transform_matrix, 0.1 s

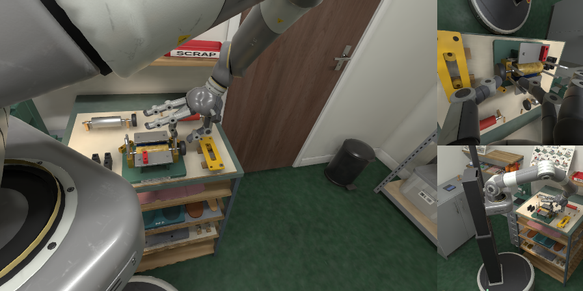R 523 102 928, -33 34 -88, -61 63 47, 33, tips 0 -29 176, 30 123 158, 0 28 178, -30 125 157. Base. Camera 65 -191 1374, 70 26 -66, 45 -88 13
matrix: -0.717 -0.613 -0.332 0.523 -0.697 0.633 0.336 0.102 0.005 0.473 -0.881 0.928; gripper: 0.033; thumb: 0.000 -0.029 0.176; index: 0.030 0.123 0.158; middle: 0.000 0.028 0.178; ring: -0.030 0.125 0.157
base: 0.000 0.000 0.000

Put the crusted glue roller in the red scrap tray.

matrix: -0.718 -0.613 -0.328 0.523 -0.696 0.635 0.336 0.102 0.002 0.470 -0.883 0.905; gripper: 0.026; thumb: 0.000 -0.026 0.175; index: 0.030 0.124 0.157; middle: 0.000 0.020 0.176; ring: -0.030 0.123 0.159
